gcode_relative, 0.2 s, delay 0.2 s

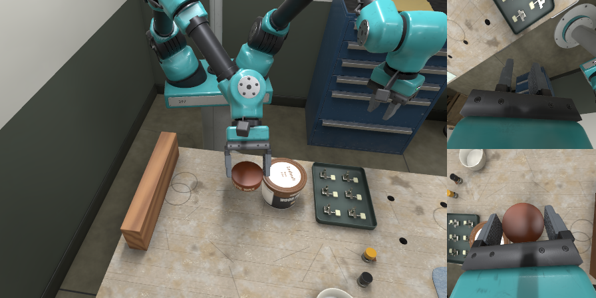R 788 21 155, 71 -3 -70, -4 -100 0, 77. L 683 361 237, 1 1 -100, -82 -57 -1, 30. Camera 1227 -76 694, -69 6 -72, 8 100 1

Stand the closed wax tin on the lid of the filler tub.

T1 G91 G1 X-10.0 Y34.1 Z-5.9 A0.0 B0.0 C0.0 S60.0
T2 G91 G1 X0.1 Y0.0 Z0.0
